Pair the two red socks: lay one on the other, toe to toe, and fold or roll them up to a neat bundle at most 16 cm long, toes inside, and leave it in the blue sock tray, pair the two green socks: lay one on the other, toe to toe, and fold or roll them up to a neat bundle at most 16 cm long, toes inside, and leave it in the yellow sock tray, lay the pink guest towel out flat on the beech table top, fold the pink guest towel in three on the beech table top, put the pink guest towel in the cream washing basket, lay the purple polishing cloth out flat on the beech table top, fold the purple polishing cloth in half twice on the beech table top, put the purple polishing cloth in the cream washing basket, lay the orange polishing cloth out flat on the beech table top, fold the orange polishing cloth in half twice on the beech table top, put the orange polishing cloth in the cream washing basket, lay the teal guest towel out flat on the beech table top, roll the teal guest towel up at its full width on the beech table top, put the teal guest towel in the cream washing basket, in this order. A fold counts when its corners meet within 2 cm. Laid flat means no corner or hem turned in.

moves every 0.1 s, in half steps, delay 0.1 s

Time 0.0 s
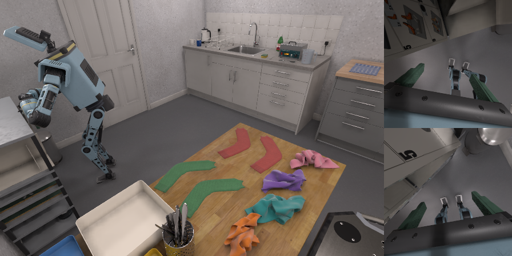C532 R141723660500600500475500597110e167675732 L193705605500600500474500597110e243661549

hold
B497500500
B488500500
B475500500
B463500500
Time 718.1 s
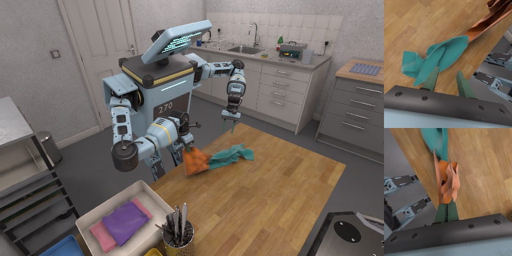C532 R489674466514599509550500414003e431626403 L548682516480592466406491532041e575611608

L448490463485528503500
L453494466486528501504
L457498471487528502500
L459502472486530504500
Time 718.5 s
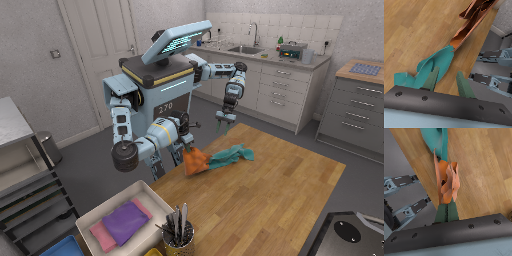C532 R489674466514599509550500414003e431626402 L537679508471588461414494551045e578613600

L466504476485528503500
L473504480486526501500
L484502488492516502500
L494500494497506501503
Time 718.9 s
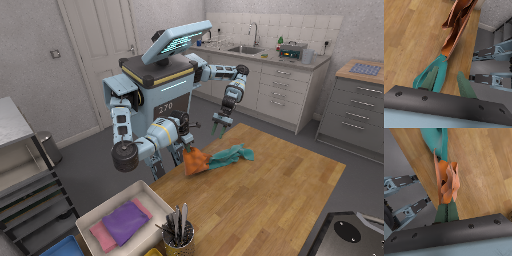C532 R489674466514599509550500414003e432626402 L529680503461583460427499569045e580616594

L500500500
hold
hold
L500500500500500500503
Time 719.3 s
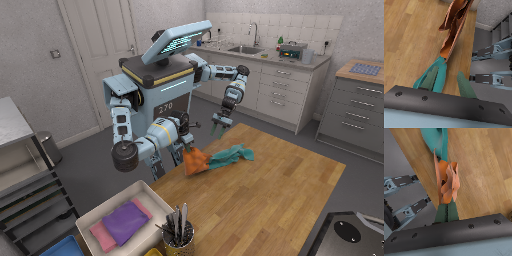C532 R489674466514599509550500414003e431626402 L529680502460582460429500571045e580616593

L500500500500500500496
hold
hold
L499508495500502500500
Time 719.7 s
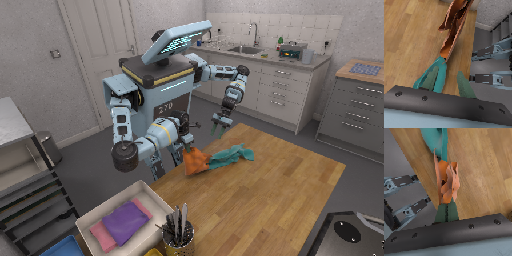C532 R489674466514599509550500414003e431626402 L529680502460582460429500571044e580616593

L496516491499506502497
L495522485499508502507
L492522482500508500500
L490526481500508500500
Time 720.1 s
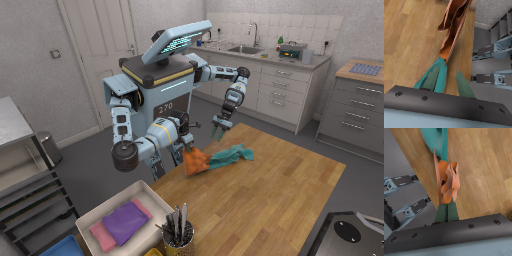C532 R489674466514599509550500414003e431626402 L528684500458582461432500573041e580618591

L489530480499508502497
L486532480499506502500e503514467
L485532482500508500500
L482534483500508500500
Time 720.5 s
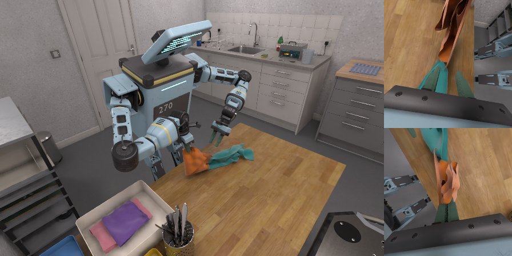C532 R489674466514599509550500414003e431626403 L525690496455582463436500577038e581622583

L479536484499508502496
L478536485499508502500
L480534486498506499500
L482532487498506499500
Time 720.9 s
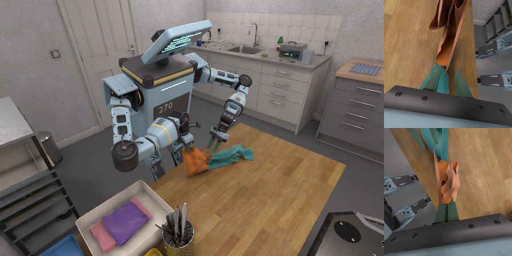C532 R489674466514599509550500414003e431626403 L521698492452581466442499581034e581627576

L484530488499508502497
L484530488499508502507
L485526489500508500500
L487522490500508500500
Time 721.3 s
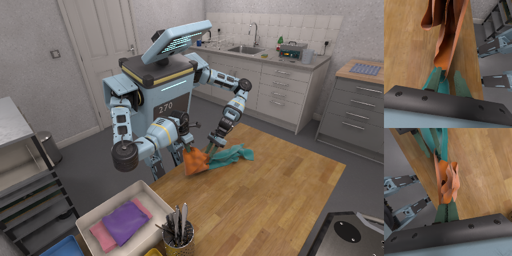C532 R489674466514599509550500414003e431626403 L517704490450580468446500584031e579631571

L488518493500506500500
L493510496500504500500
L498502499500502500503
L500500500500500500503
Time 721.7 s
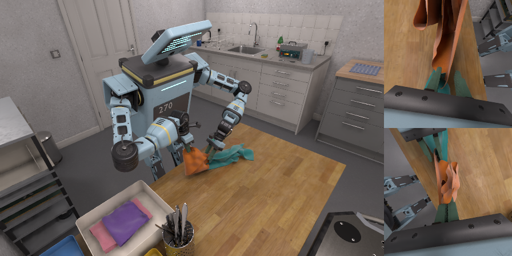C532 R489674466514599509550500414003e431626403 L515707488449580470450500586031e578634567

L500500500500500500496
L500500500
hold
hold
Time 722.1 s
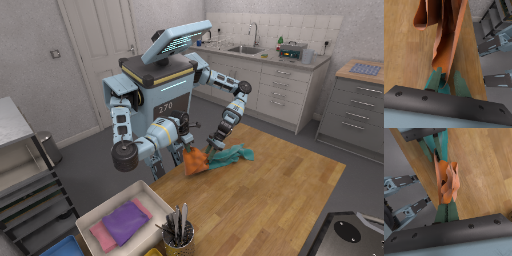C532 R489674466514599509550500414003e431626403 L515707488448580470450500587030e578634567

L500500500500500500483
hold
hold
hold
